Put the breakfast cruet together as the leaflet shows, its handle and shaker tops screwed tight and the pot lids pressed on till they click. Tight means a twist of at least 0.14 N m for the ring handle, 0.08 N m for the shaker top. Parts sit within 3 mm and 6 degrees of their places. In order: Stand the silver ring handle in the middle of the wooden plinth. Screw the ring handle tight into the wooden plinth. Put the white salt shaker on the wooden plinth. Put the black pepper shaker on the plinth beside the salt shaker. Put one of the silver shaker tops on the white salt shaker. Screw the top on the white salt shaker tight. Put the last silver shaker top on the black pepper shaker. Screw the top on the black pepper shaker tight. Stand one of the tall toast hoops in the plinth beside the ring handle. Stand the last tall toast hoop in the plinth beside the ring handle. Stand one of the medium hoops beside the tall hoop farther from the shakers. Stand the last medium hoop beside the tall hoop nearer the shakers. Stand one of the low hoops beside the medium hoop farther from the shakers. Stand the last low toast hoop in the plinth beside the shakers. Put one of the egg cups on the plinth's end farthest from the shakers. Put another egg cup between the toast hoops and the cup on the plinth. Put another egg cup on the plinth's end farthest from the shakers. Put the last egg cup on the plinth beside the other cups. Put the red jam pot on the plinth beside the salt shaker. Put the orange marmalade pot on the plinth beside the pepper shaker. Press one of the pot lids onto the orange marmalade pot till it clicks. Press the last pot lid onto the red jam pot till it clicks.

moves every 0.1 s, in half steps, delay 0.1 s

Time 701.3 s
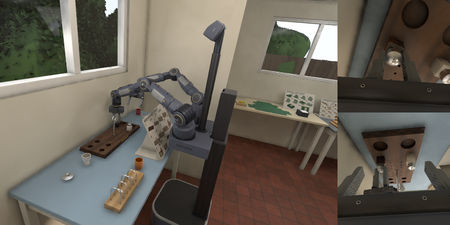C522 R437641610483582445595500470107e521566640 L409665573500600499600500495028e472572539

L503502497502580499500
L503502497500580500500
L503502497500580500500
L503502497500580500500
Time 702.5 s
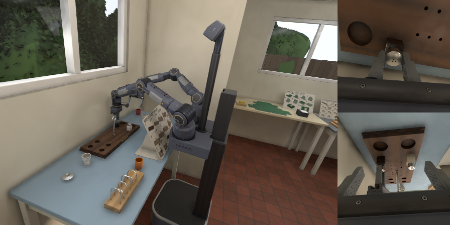C522 R437641610483582445595500470107e521566640 L409665573499600500473500404028e467572531

L503502497500580500500
L503504497499580498500
L503502497499578498500
L502502495500578500500
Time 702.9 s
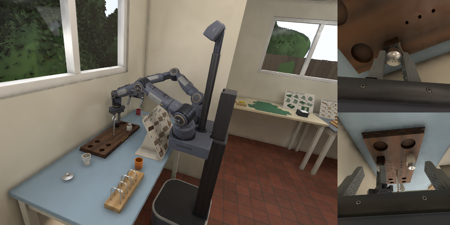C522 R437641610483582445595500470107e521566640 L409665573499600500423500437028e465572528

L502502495500578500500
L502504495500578500500
L502502495500578500500
L502502495500578500500
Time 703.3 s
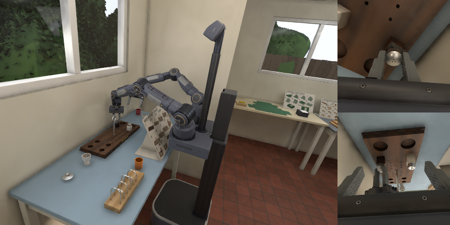C522 R437641610483582445595500470107e521566640 L409665573500600501400500491028e463573525

L502502495498580501500
L503504497498580501500
L502502495498576501500
L502502495500560500500
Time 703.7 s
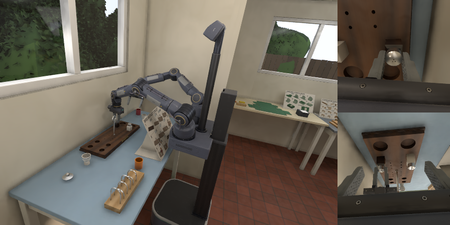C522 R437641610483582445595500470107e521566640 L409665573500600501413499549028e462574523

L502502495499544498500
L502504495499524498500
hold
hold
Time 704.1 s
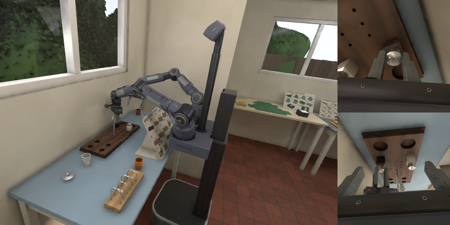C522 R437641610483582445595500470107e521566640 L409665573500600501434500575028e461575522

R502494499 L501498497500500500500
hold
hold
hold
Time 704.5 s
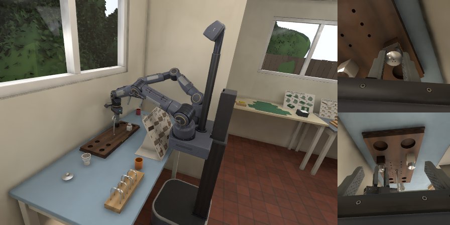C522 R437640610483582445595500470107e521566640 L409665573501600501434500576028e461575521

L501498497500500500515
L501498497500500500511
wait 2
L504498498500496500500
L504498498498478501500
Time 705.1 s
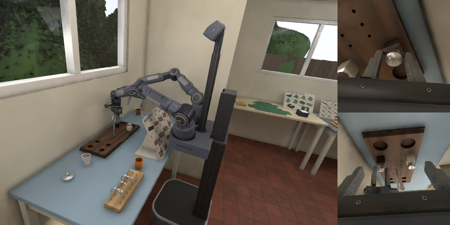C522 R437640610483582445595500470107e521566640 L409665573501600501434500575039e461575521

L501502497498454501500
L502504499500430500500
L504502498500410500500
L504498498500402500500
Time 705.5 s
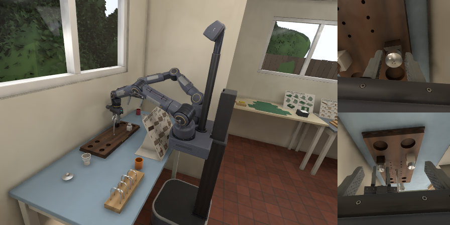C522 R437640610483582445595500470107e521566640 L409665573500600501413500550039e462575523

L502496499500400500500
L502498499500400500500
L504498498500400500500
L503498497500400500500
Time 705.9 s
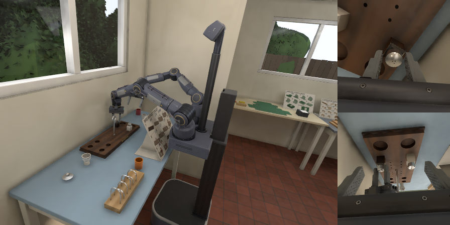C522 R437640610483582445595500470107e521566640 L409665573500600500403500477039e464573526

L501498497500400500500
L501500497500398500500
L502498499500398500500
L502498499500402500500
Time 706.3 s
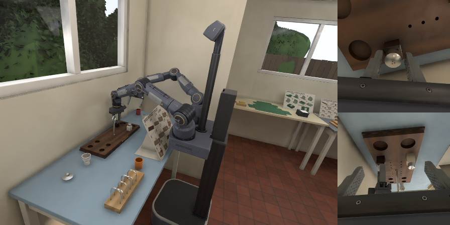C522 R437640610483582445595500470107e521566640 L409665573500600500446500416039e466572529

L501498497500402500500
L501498497500398500500
L503498497500398500500
L504498498500400500500
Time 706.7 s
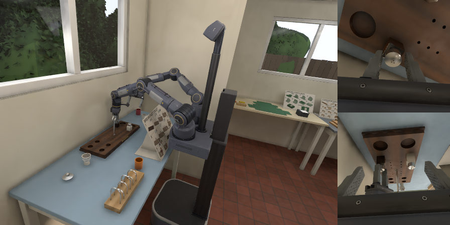C522 R437640610483582445595500470107e521566640 L409665573500600500519500402039e468572533

L502500499500400500500
L501500497500402500500
L501498497500398500500
L502498499500400500500
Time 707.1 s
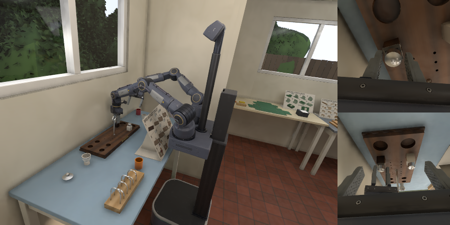C522 R437640610483582445595500470107e521566640 L409665573500600500581500442039e470572536

L502498499500402500500
L504498498500418500500
L503498497498440501500
L501498497498468501500
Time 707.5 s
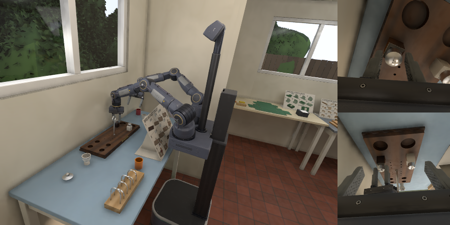C522 R437640610483582445595500470107e521566640 L409665573501600500600499509039e472573539

L502498499
hold
L501498497501500502461
hold
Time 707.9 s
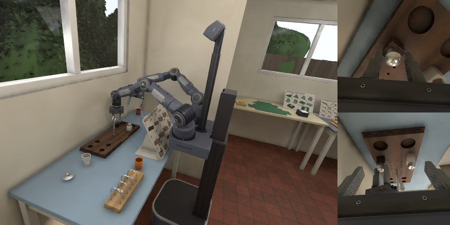C522 R437640610483582445595500470107e521566640 L409665573501600499597500523039e473573540

hold
hold
hold
hold
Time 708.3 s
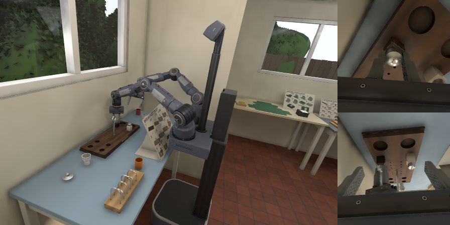C522 R437640610483582445595500470107e521566640 L409665573500600499597500523028e473573540

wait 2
L503500497500508500500
L503502497500524500500
L503502497500544500500
L503504497499564498500
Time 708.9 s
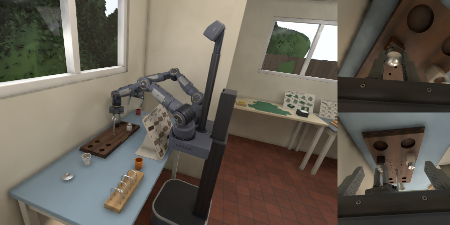C522 R437640610483582445595500470107e521566640 L409665573500600499599501515028e473572540

R501498497 L501504497499574498500
L503502497499578498500
L503502497500578500500
L503502497500580500500
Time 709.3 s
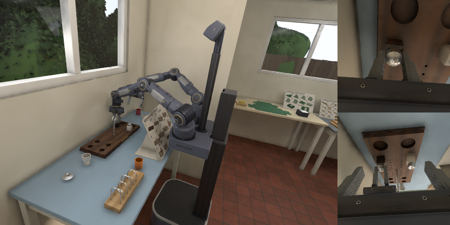C522 R437640610483582445595500470107e521566640 L409665573500600499593500464028e471572537

L503502497499580498500
L503502497499580498500
L503502497499580498500
L503502497500578500500
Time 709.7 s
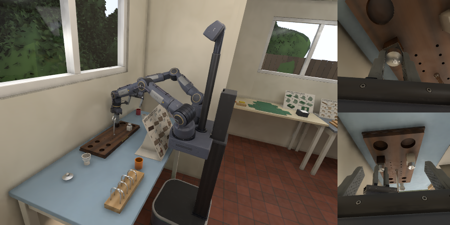C522 R437640610483582445595500470107e521566640 L409665573499600499557500418028e469572535

L503504497500578500500
L503502497499580498500
L503502497499578498500
L505502496500578500500
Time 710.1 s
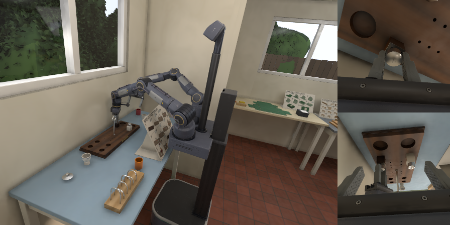C522 R437640610483582445595500470107e521566640 L409665573499600500501500400028e467572532

L505502496500578500500
L503502497499578498500
L503504497499578498500
L503502497500580500500
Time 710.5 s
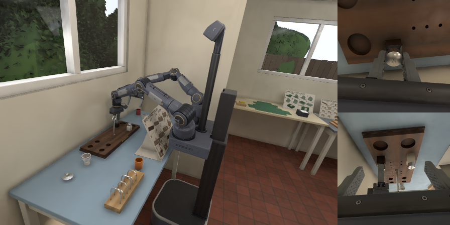C522 R437640610483582445595500470107e521566640 L409665573499600501445500416028e466572529

L503502497500578500500
L503502497498578501500
L503502497498574501500
L503502497500566500500
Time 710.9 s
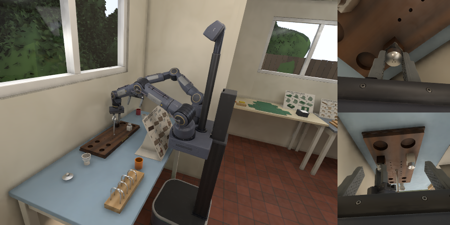C522 R437640610483582445595500470107e521566640 L409665573499600501408500461028e464573527

L502504495499556498500
L502502495499544498500
L503502497500536500500
L503502497500528500500
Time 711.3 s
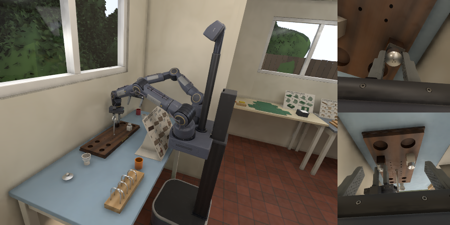C522 R437640610483582445595500470107e521566640 L409665573500600501400500503028e463574525

L503502497500522500500
L503504497500520500500
L502502495500518500500
L502502495500516500500
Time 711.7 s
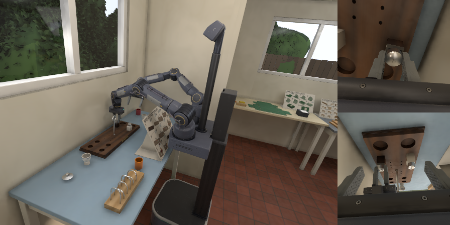C522 R437640610483582445595500470107e521566640 L409665573500600501402500522028e463574524

L503502497500514500500
L503504497498514501500
L503502497497514499500
L502502495499514498500
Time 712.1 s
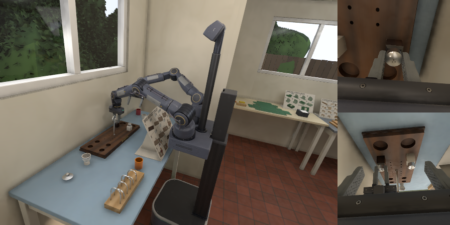C522 R437640610483582445595500470107e521566640 L409665573500600501406499533028e462574523

L502504495500512500500
L502502495500512500500
L503502497500512500500
L501504497500512500500
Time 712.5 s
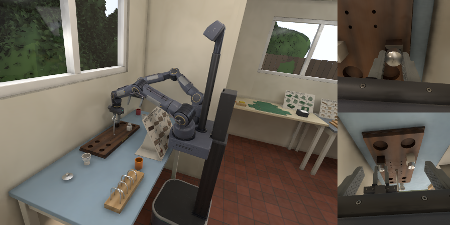C522 R437640610483582445595500470107e521566640 L409665573500600501409500542028e462574523

L503502497500510500500
L502502495500506500500
L502502495500504500500
hold
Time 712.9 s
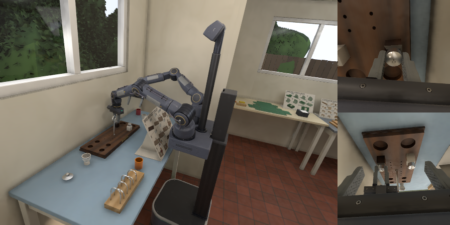C522 R437640610483582445595500470107e521566640 L410666573500600501412499548028e462574523

L501504497498504501500
hold
L502502495500504500500
L502502495
